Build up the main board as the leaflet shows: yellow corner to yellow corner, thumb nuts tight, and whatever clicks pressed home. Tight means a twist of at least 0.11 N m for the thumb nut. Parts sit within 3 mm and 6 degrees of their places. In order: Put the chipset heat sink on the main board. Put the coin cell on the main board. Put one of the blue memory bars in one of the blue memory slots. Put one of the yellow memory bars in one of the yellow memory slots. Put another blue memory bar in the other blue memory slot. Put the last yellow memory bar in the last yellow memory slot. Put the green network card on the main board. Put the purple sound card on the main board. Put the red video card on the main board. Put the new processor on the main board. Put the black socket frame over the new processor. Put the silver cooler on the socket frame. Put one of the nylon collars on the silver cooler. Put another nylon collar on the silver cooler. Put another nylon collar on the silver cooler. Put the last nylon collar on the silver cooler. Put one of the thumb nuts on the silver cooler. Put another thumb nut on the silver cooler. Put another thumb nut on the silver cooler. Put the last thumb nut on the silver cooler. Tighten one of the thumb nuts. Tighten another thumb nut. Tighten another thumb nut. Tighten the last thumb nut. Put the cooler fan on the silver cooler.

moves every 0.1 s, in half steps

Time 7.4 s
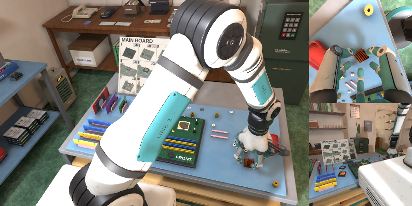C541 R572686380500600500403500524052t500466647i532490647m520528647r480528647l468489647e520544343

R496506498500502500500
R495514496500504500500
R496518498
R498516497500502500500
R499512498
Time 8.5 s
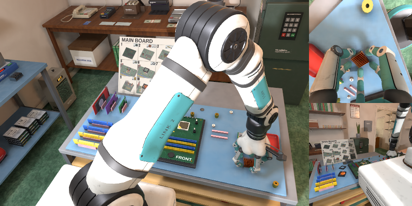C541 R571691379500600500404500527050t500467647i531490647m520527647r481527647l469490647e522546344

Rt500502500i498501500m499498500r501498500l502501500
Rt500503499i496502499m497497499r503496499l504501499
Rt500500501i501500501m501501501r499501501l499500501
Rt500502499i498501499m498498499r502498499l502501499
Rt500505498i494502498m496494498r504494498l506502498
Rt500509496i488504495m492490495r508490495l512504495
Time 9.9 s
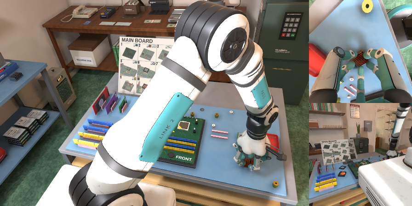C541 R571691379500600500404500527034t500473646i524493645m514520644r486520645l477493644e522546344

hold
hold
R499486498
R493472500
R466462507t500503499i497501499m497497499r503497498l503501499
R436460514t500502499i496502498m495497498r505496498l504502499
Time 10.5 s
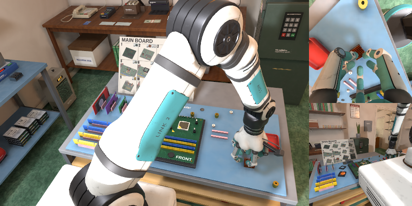C541 R567685381500600500404500527030t500477644i521493644m515518644r486518644l479493644e518542343

R500500497t500497502i504499503m500504502r499503502l496499503
Rt500500503i502500503m500502503r499502503l498500503
Rt500500502i501500503m500501503r500501503l499500503
Rt500504501i497501501m498498501r502498501l503501501
Rt500505500i495502500m497496500r503496500l505501500
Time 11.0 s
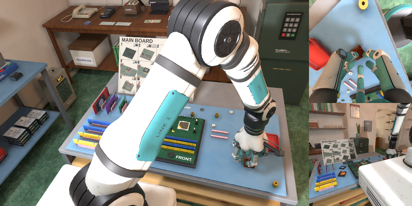C541 R569686380500600500404500527028t500478647i521493647m513518647r487518647l479493647e518543343

Rt500505500i495502500m497495500r503495500l505502500
Rt500505500i495502500r503496500l505502500
Rt500505500i495502500m497495500r503496500l505502500
Rt500505500i494502500m497495500r503495500l506502500
Rt500496500i503499500m502502500r498502500l497499500
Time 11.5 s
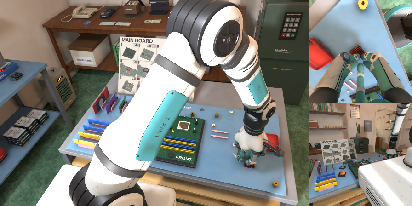C541 R569686380500600500404500527013t500486647i514496647m509512647r491512647l486496647e518543343

Rt500491500i508497500m505506500r495506500l493497500
Rt500488500i512496500m507510500r493510500l488496500
Rt500489500i512496500m507510500r493510500l488496500
hold
hold
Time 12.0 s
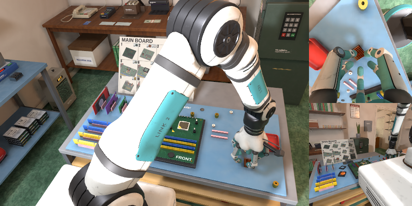C541 R569686380500600500404500527041t500471647i527491647m517523647r483523647l473491647e518543343

hold
hold
R499494498
R499488498
R500480500
R500474500
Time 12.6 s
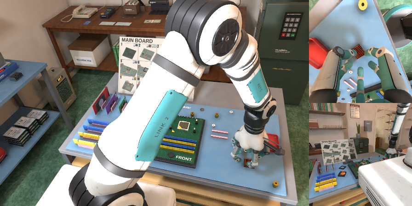C541 R569684380500600500404500527043t500470647i529491647m518524647r482524647l471491647e517541342

R499476498
R499486498
hold
hold
hold
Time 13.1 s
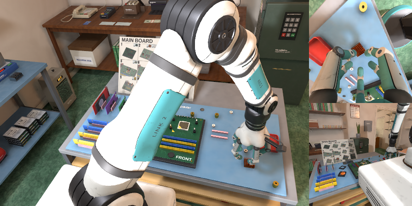C541 R569681380500600500404500527043t500470647i529491647m518524647r482524647l471491647e516540341

R506510495t500498500i502499500m501502500r499502500l498499500
R516520491500498500500t500496500i504499500m502504500r497504500l496499500
R514524492t500496500
R509522496
R503512498502500499500
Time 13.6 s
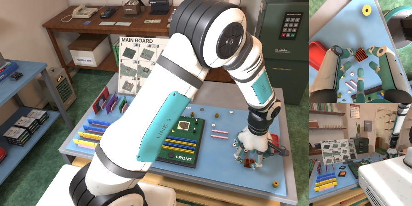C541 R572686379500600500403500526052t500466647i532490647m520528647r480527647l468490647e520543343

hold
hold
R496504498
R495512496
R495516496
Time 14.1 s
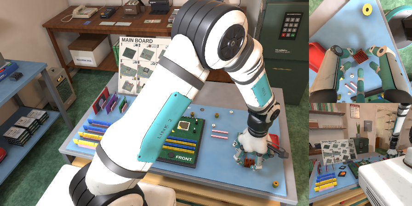C541 R571688379500600500403500526052t500466647i532490647m520528647r480528647l467490647e520544343

R498514497
R499510498
R499508498
R497504500
hold
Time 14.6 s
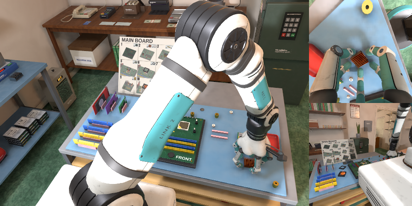C541 R571691379500600500403500526052t500466647i532490647m520528647r480528647l467490647e522546344

hold
Rt500502500i498500500m499498500r501498500l502501500
Rt500502499i497501499m498497499r502498499l503501499
Rt500506498i492502497m495493497r505494497l508502497
Rt500502500i498501500m499498500r502498500l502500500
Rt500503499i496501499m498497499r502497499l504501499
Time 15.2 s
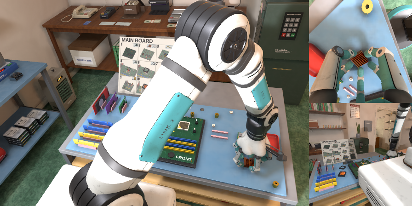C541 R571691379500600500403500526043t500470646i528491646m517524646r483524646l472491646e522546344

Rt500499501i502499501m501502501r499502501l498500501
Rt500501500i498500500m499498500r501499500l502501500
Rt500504499i494502498m496495498r503495498l506502498
Rt500502501i499501501m499499501r501499501l501500501
Rt500503501i497501501m498498501r501498501l503501501
Rt500499500i502499501m501501501r499502501l499499501
Rt500503498i496501498m498496498r502497498l504501498
Rt500507496i491503495m495492495r505492495l509503495
Rt500509496i488504494m493490494r507490494l512504494
